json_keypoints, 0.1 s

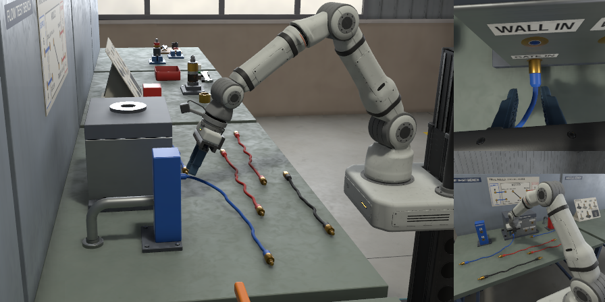R 687 176 86, 42 4 -91, 9 -100 0, 30. Camera 784 1684 630, -12 -94 -31, -99 12 1
{"arm": {"points": [636.5, 171.1, 194.9, 684.6, 200.9, 86.1, 688.9, 150.6, 86.0]}}

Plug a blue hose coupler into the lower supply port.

{"arm": {"points": [623.3, 198.1, 196.5, 666.8, 234.1, 87.7, 678.0, 185.0, 87.5]}}
